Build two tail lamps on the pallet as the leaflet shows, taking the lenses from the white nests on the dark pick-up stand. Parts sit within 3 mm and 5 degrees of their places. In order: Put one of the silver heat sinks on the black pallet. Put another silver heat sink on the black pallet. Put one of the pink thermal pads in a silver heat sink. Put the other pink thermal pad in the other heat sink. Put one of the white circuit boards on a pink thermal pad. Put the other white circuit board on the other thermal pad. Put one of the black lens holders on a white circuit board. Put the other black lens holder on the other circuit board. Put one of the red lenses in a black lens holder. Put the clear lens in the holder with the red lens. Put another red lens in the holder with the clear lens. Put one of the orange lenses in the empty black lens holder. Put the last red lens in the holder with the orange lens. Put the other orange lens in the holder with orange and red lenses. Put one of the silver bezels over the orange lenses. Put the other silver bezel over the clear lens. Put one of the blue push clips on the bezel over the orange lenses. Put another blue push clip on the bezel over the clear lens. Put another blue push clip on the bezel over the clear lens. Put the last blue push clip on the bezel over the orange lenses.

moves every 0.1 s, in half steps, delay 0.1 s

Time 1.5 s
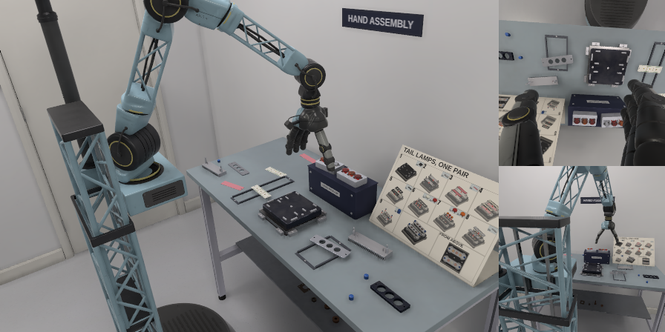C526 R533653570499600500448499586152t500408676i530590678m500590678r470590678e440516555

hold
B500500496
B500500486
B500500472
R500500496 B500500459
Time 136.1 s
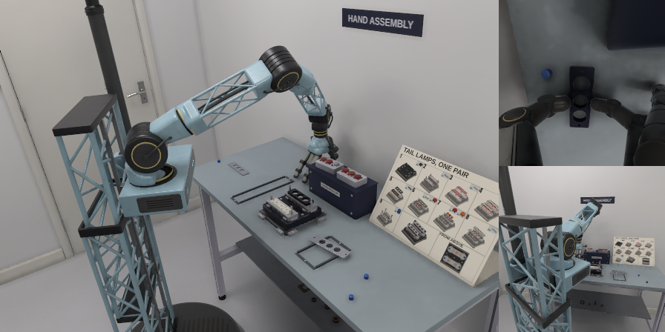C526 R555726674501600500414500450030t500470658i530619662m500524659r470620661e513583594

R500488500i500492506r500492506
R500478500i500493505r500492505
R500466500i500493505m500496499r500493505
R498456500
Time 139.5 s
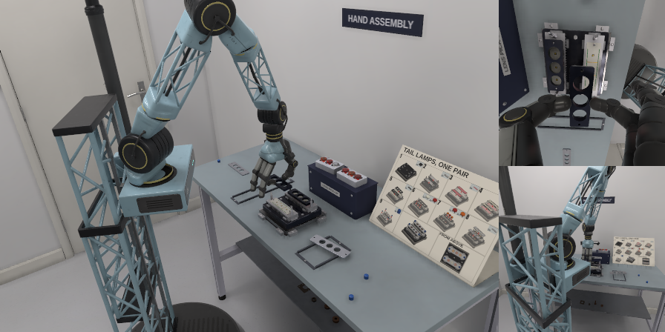C526 R504691597500600500414500449029t500471658i530595676m500523661r470594676e467525545

R500544460
R499550482
R500548494
R500534500
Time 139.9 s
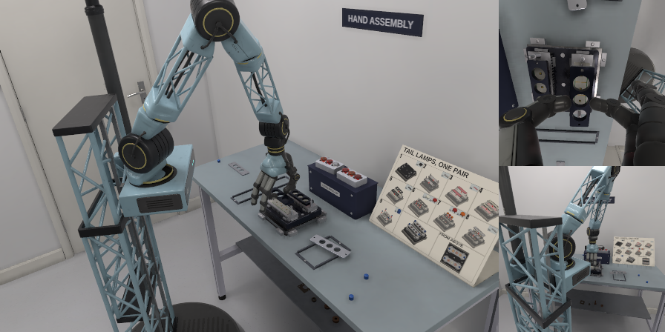C526 R504700588500600500414500449029t500471658i530595676m500523661r470594676e472529542

R500520500
R500508500
hold
R500500500
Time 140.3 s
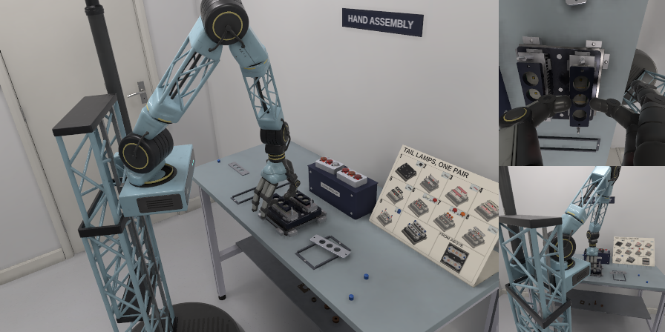C526 R504705587500600500414500449029t500471658i530595676m500523661r470594676e476532545

hold
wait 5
R500502502
R502504502
R502506500
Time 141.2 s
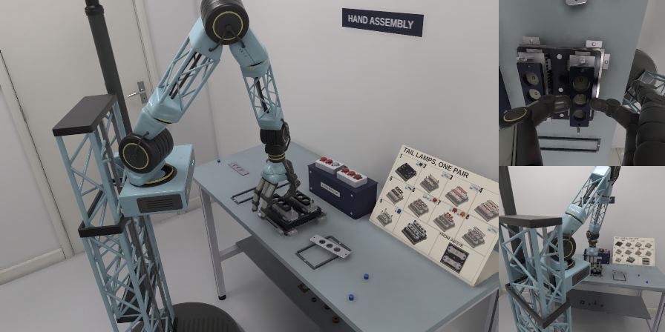C526 R504706588500600500414500449029t500471658i530595676m500523661r470594676e477532546

R500506500
R498506500
hold
R500504500
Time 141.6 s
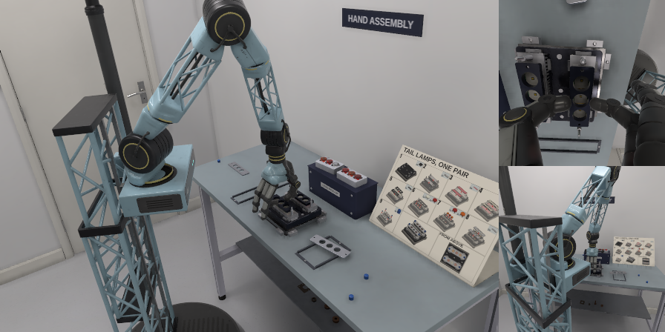C526 R504707588500600500414500449029t500471658i530595676m500523661r470594676e478532546

hold
hold
R500506500
R500510500
R500514500
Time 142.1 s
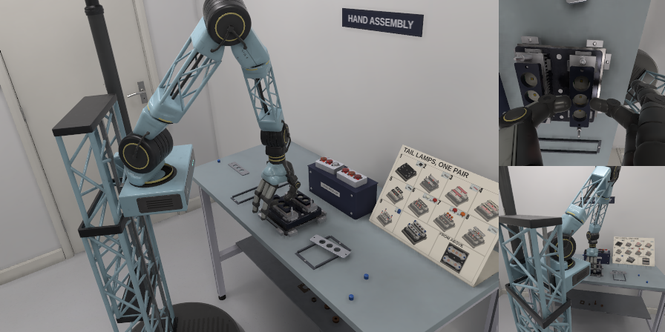C526 R504707588500600500414500449029t500471658i530595676m500523660r470594676e478532546

R500516500
R500516500
R498518500
R500516500
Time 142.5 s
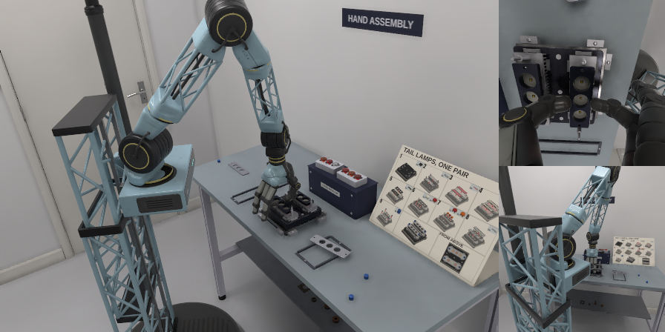C526 R504709588500600500414500449030t500471658i530595676m500524659r470594676e479533547

R500514500
hold
R500512500
R498506500
R498498500
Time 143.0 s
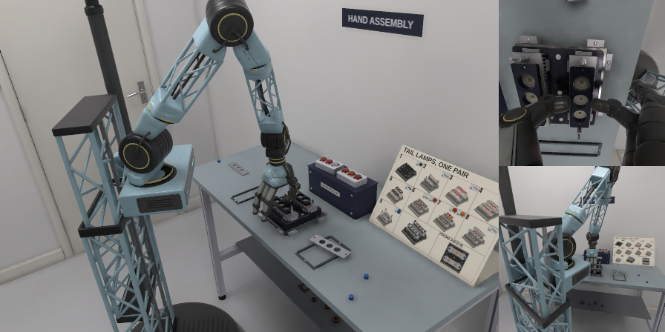C526 R504709588500600500414500449030t500471657i530595676m500524659r470594676e479533548

R500496500
R500494500
R500494500
hold
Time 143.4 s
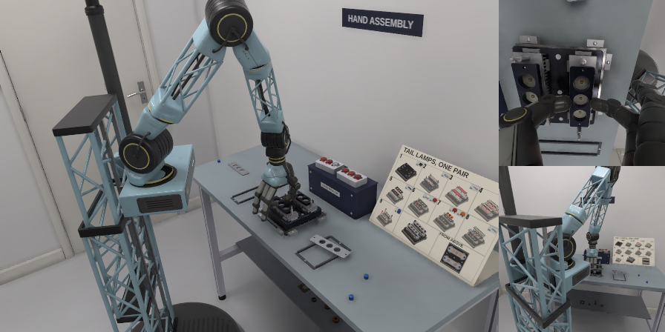C526 R504708588500600500414500449029t500471658i530595676m500524660r470594676e479533547

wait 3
R500500500t500507497m500489495
R500502500t500500499m500499500
Rt500499500m500501500
hold
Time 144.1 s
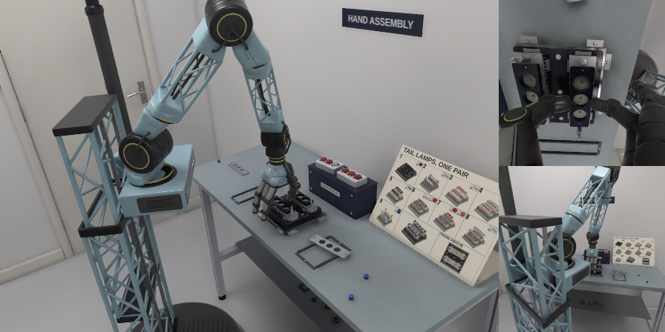C526 R504708588500600500414500449029t500471658i530595676m500524660r470594676e479533547

Rt500498500m500502500
Rt500497500i500512494m500505500r500513494
Rt500495500i500517491m500507500r500520489
Rt500497500i500517490r500519489
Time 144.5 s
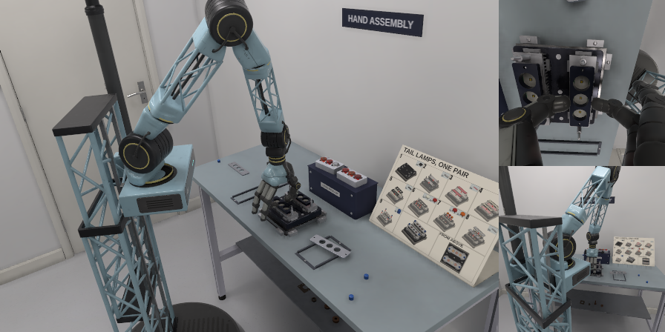C526 R504708588500600500414500449033t500469658i530597675m500526660r470597675e479533547

Ri500515490r500514490
Ri500513491r500511491
Rt500505500i500511492m500498500r500509492
R500494500t500507500m500495500
